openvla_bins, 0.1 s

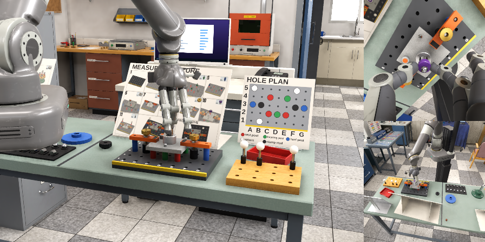R -38 -2 1245, 1 98 21, 29 20 -94, 22, tips 0 -24 175, 30 94 177, 0 21 178, -30 94 176. Base. Camera 440, 1 -97 -26

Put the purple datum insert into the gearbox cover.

128 130 128 128 128 128 12 128 128 128 128 128 128 128 128 128 128 128 128 128 128 128
